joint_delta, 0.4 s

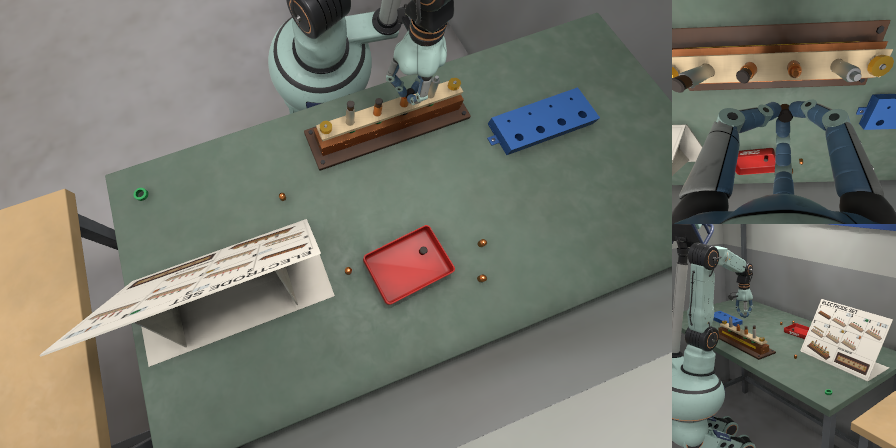R joints -30 -14 120 -6 64 -36, 266 144 160, 0 1 -100, 38 93 1, 10, tips 0 -12 145, 12 8 146, -11 5 146. Torso joints 166. Base. Camera 717 -91 760, -30 4 -95, 19 98 -2

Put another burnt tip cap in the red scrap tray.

R610611388519491426490t500512494i484488489m517495491 B500500500
